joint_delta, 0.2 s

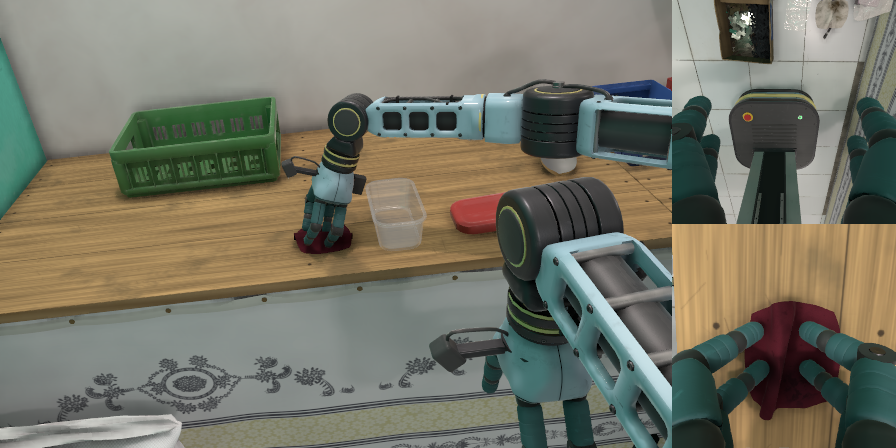R joints 76 57 -71 37 89 -69 64, 590 -584 20, 35 2 -94, 5 -100 0, 27, tips 19 -24 129, 19 20 129, -19 21 129, -19 -21 129. L joints 94 9 -82 92 -86 98 -7, 409 -45 120, 0 0 -100, 0 -100 0, 112, tips 19 66 131, 19 -66 131, -19 -66 131, -19 66 131. Torso joints 407. Camera 571 305 581, -1 -85 -52, -99 7 -9

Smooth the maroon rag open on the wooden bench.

R495507500518500503512497t500495502i500508502m500507502r500493502 L500501501501500500501500
